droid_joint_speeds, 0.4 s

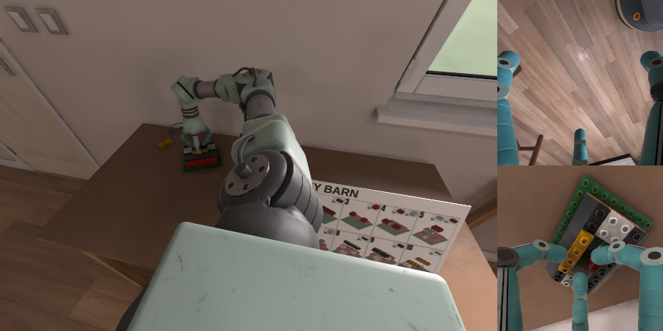R joints 55 79 -69 67 -114 95 -158, 368 -639 839, -6 10 -99, 42 -90 -11, 31, tips 0 -25 134, 19 11 133, -19 12 133. L joints 110 39 66 113 -70 -115 -28, 51 606 1086, 0 0 -100, 0 -100 0, 142, tips 0 82 147, 71 -41 147, -71 -41 147. Torso joints 369. Base. Head -78 47. Camera 41 -79 1403, 14 -66 -73, -98 -21 0

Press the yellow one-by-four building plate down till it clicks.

[-0.03, 0.14, 0.02, 0.35, -0.08, -0.12, 0.30, 0.75, 0.000, 0.003, -0.004, -0.003, 0.000, 0.000, 0.003, 0.000, 0.000, 0.00, -0.01, 0.00, 0.00, 0.00, 0.00, 0.00, 0.00, 0.000, 0.000, 0.000, 0.000, 0.000, 0.000, 0.000, 0.000, 0.000, 0.000, 0.000, 0.000, 0.000, 0.00, 0.00]
